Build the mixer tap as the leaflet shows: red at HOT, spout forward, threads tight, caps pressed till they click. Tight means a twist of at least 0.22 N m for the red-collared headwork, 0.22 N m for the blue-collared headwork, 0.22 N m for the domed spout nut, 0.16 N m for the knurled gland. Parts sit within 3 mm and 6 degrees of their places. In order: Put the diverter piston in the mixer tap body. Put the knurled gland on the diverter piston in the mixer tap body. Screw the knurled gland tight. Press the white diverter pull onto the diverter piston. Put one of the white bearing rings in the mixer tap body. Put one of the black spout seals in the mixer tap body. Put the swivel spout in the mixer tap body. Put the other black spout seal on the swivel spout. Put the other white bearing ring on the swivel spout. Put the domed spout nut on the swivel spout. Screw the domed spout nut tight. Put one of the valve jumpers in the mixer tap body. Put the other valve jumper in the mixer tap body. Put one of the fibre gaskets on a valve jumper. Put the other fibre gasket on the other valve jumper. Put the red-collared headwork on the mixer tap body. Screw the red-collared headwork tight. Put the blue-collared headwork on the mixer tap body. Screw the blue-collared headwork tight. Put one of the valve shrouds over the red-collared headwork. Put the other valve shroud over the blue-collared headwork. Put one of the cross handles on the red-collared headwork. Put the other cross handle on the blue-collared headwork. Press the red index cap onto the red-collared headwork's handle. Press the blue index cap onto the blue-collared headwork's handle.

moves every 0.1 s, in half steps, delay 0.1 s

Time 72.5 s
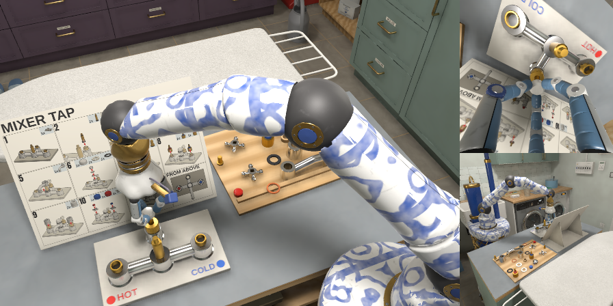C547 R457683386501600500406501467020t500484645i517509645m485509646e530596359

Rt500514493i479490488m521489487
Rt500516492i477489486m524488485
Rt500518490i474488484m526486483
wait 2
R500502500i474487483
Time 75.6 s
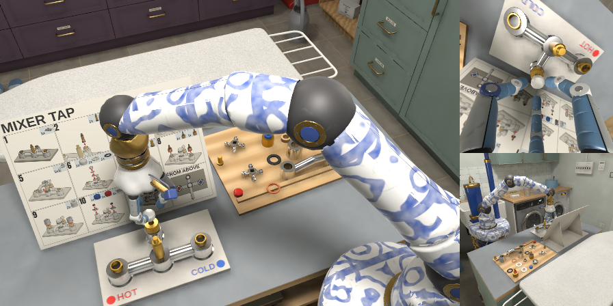C547 R457680386501600500406501467034t500475646i522512647m479513647e530595359

hold
Rt500499500m499500500
Rt500491503i507504502m492504502
Rt500477505i523513505m477513505
Rt500458504i535520503m463521503
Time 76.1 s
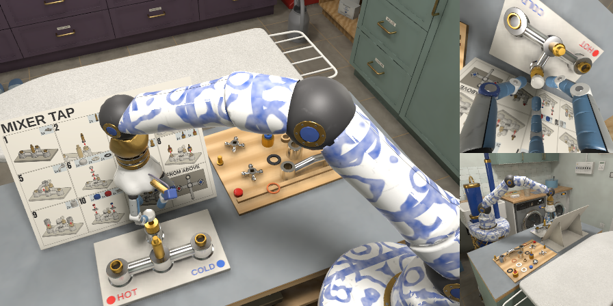C547 R457680386501600500406501467043t500470648i525514648m475515648e530595359

Rt500456498i541524497m463522498
Rt500468495i529517495m471517495
hold
Rt500493498
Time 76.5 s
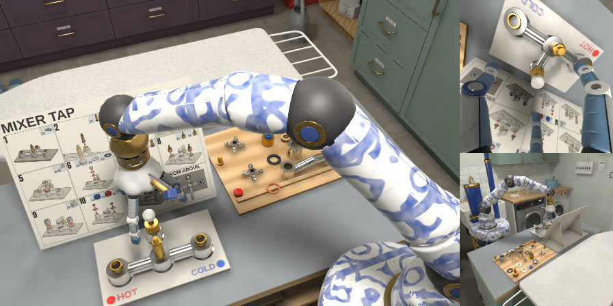C547 R457680386501600500406501467140t500422648i567539648m433539648e530595359

Ri502501499
hold
R503500500t500506500i498499500m502499500
R520500507500502500500t500513500i493496500m507496500
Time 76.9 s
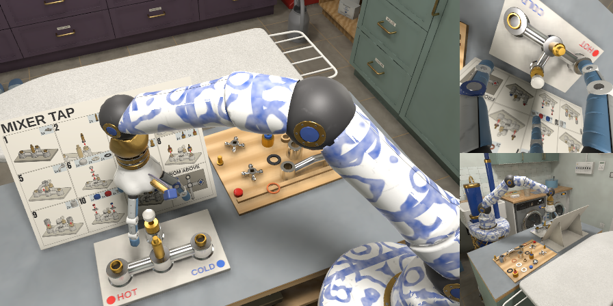C547 R457680386501600500406501467142t500418647i570541647m429541647e530595359

R542502517500506500500i490494500m510494500
R566502529500508500500t500509499i491495499m509495499
R579504541500510500500t500506499i491495499m509495499
R591504550500512500500t500505500i491495500m509495500
